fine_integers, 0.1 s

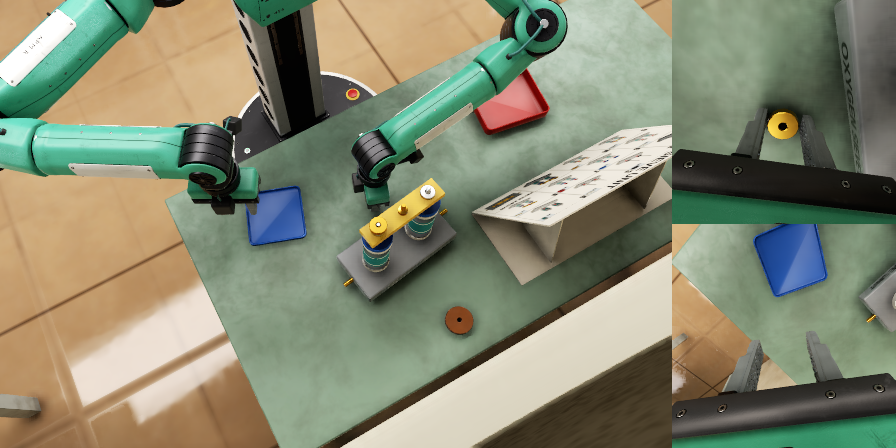R 429 -337 240, -1 0 -100, 52 85 0, 47. L 461 -60 14, 0 0 -100, 93 -36 0, 36. Base. Camera 875 -342 1155, -33 15 -93, 51 86 -5
42890,-33707,24048,-8471,-30163,-20,4746,46105,-5970,1422,-25901,-17744,0,3597,0,0,0

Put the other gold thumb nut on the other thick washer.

42892,-33703,24048,-8472,-30165,-5,4746,46132,-5971,1437,-25897,-17740,1,1888,-10,0,0
